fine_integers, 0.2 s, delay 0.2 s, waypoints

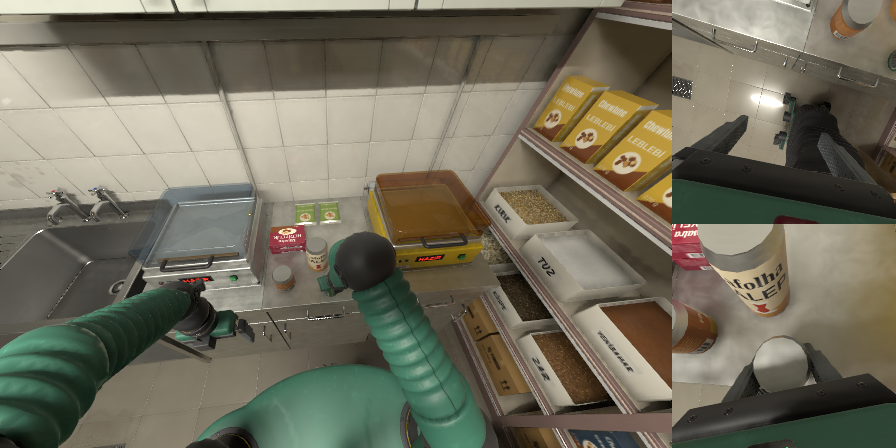R 521 -47 63, 41 9 -91, 22 -98 0, 61. L 307 251 233, 0 0 -100, 0 -100 0, 110. Camera 111 -10 885, 65 -9 -75, -14 -99 0
52123,-4708,6293,-30054,-3325,-6656,6095,30699,25116,23269,31412,1,-35,11000

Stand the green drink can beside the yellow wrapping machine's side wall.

52181,-4690,10674,-30072,-3345,-6634,4387,30743,25149,23253,31426,-2,-31,11000
